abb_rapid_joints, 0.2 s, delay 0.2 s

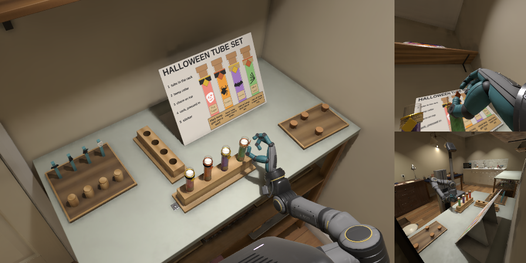R joints 120 67 58 122 100 68 -129, 395 -293 159, 94 33 9, 18 -70 70, 13, tips 15 21 90, 14 57 91, 5 36 63. Torso joints 503. Base. Camera -69 240 960, 55 -39 -74, -58 -82 0
MoveAbsJ [119.5,66.9,58.0,122.2,99.7,67.7,-129.2], vmax, fine, tool0;
g_MoveTo 12.8;
Set_thumb [14.5,21.2,90.2];
Set_index [14.4,56.9,91.2];
Set_middle [5.3,36.3,62.6];
Set_torso [503.0];
Set_base [0.0,0.0,0.0];

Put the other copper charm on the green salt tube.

MoveAbsJ [118.7,66.9,57.8,121.0,98.7,67.5,-128.0], vmax, fine, tool0;
g_MoveTo 13.0;
Set_thumb [14.7,21.1,90.1];
Set_middle [5.2,36.3,62.7];
Set_base [0.0,0.1,0.0];
